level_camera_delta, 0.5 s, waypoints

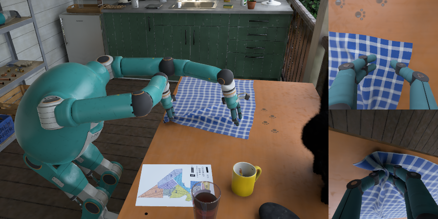R 7 763 1225, 21 97 14, -9 -12 99, 0, tips 0 -4 141, 12 11 145, -12 10 145. L 316 732 1137, 31 95 1, -26 10 -96, 30, tips 0 24 145, 12 -23 146, -12 -23 146. Camera 783, -2 50 86, 100 4 0

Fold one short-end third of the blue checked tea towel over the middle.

R491496502t500505499i500492497m500491497 L494496497497500503523t500511500i500488500m500488500
